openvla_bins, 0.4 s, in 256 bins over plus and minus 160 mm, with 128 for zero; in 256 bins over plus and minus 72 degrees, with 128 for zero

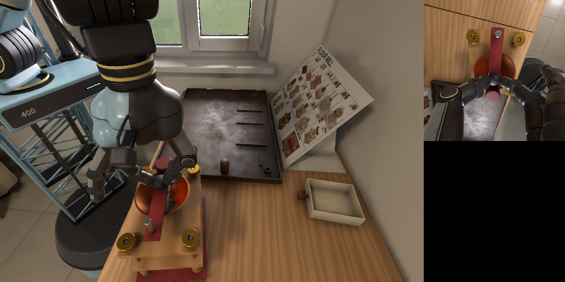R -94 60 357, 1 75 66, -100 4 -3, 14, tips 0 -19 174, 30 96 176, 0 18 177, -30 95 176. Camera 1364, -3 -75 -66

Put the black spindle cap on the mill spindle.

127 130 129 128 128 128 0 128 128 128 128 128 128 128 128 128 128 128 128
